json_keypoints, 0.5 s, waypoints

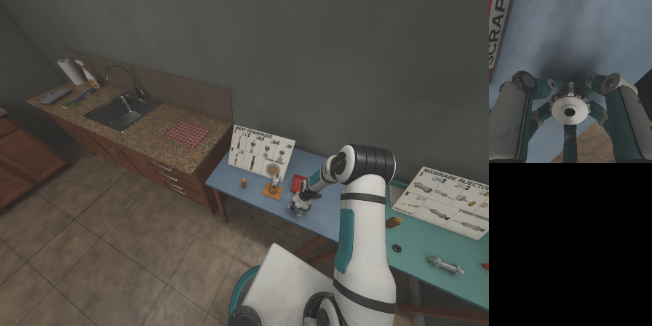R 511 172 39, 0 -1 -100, -98 21 0, 42, tips 0 -29 145, 26 -9 145, 18 23 146, -18 23 146, -28 -9 146. Base. Camera 7 229 982, 52 33 -79, 54 -84 0
{"arm": {"points": [510.3, 172.9, 159.3, 541.0, 165.8, 39.4, 480.4, 178.7, 39.1], "thumb": [0.0, -28.8, 145.5], "index": [26.5, -9.1, 145.1], "middle": [17.9, 22.7, 145.7], "ring": [-17.6, 23.5, 146.1], "little": [-28.4, -8.5, 146.5]}, "base": [0.0, 0.0, 0.000]}

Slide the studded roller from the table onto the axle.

{"arm": {"points": [511.1, 174.2, 196.1, 534.3, 168.6, 76.1, 488.3, 178.4, 76.0], "thumb": [0.0, 1.6, 126.1], "index": [-12.5, 3.9, 115.1], "middle": [-9.1, -10.3, 113.7], "ring": [8.4, -11.5, 113.1], "little": [14.6, 4.4, 112.5]}}
